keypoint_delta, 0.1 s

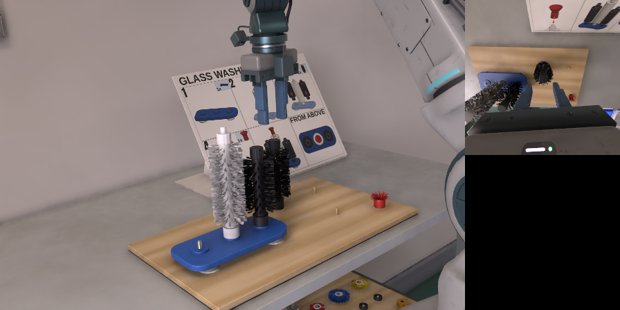R 61 229 984, 0 100 0, 72 0 70, 42. Camera 434, -2 29 96, 100 7 0

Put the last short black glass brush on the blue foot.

R501510503504500495494500505
